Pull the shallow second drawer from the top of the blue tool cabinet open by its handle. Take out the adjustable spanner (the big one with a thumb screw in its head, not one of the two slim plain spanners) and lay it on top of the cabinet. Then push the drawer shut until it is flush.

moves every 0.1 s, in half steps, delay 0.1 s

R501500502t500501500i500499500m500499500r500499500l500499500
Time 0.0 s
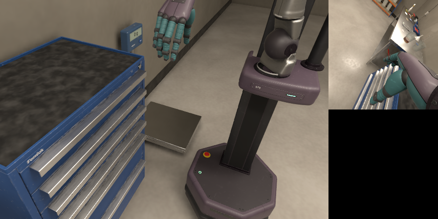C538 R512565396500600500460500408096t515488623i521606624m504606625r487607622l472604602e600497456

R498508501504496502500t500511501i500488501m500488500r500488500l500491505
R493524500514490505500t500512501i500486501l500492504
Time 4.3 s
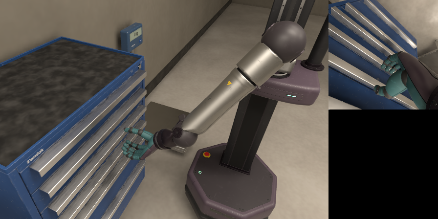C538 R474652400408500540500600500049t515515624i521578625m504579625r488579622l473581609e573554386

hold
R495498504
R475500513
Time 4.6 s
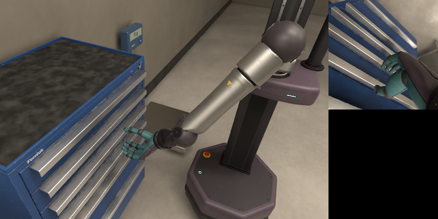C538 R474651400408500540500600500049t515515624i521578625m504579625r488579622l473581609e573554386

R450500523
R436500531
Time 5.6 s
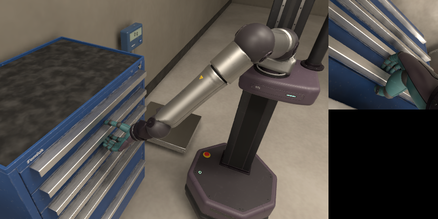C538 R454652408409500541500600500049t515515624i521578625m504579625r488579622l473581609e559559394

hold
R501498502
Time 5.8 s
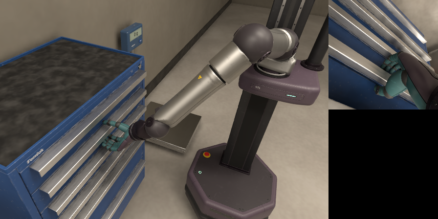C538 R454652409409500541500600500049t515515624i521578625m504579625r488579622l473581609e558559394

hold
Rt500505500i500495500m500495500r500495500l500495500
hold
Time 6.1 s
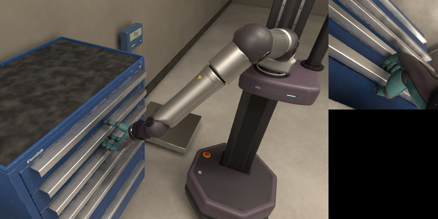C538 R454652409409500541500600500049t515515624i521578625m504578625r488579622l473581609e558559394

Rt500505500m500495500r500495500l500495500
Rt500504500i500496500m500495500r500495500l500495500
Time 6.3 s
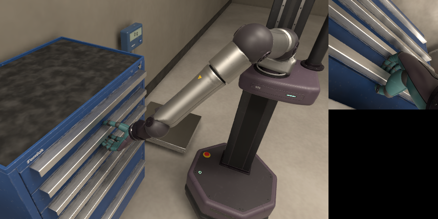C538 R454652409409500541500600500041t515519624i521574625m504574625r488575622l473576609e558559394

Rt500504500i500496500m500495500r500495500l500495500
Rt500504500i500496500m500495500r500495500l500495500
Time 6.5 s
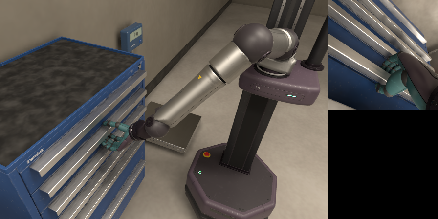C538 R454652409409500541500600500036t515521624i521572625m504571625r488572622l473574609e558559394

Rt500504500i500496500m500495500r500495500l500495500
Rt500504500i500496500m500495500r500495500l500495500
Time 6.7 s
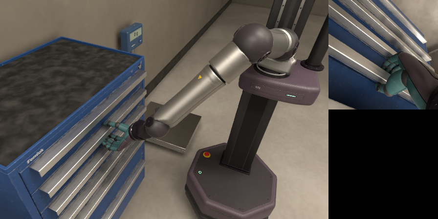C538 R454652409409500541500600500031t515523624i521570625m504568625r488569622l473571609e558559394

Rt500504500i500496500m500495500r500495500l500495500
Rt500504500i500496500m500495500r500494500l500495500
